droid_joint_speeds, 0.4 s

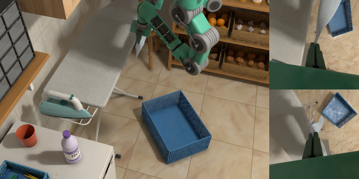R joints -24 -52 45 126 121 141 58, 260 -140 1026, 18 0 -98, -98 0 -18, 2. L joints -26 -48 41 127 118 144 57, 260 129 1025, 18 0 -98, -98 0 -18, 2. Torso joints 397. Base. Camera -123 1463 2218, 19 -63 -76, -96 -29 0

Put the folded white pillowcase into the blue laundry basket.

[0.00, -0.01, 0.00, 0.01, 0.00, 0.00, 0.00, 0.99, -0.01, 0.00, 0.00, 0.01, 0.00, 0.00, 0.01, 1.00, 0.000, -0.010, -0.003, 0.044]
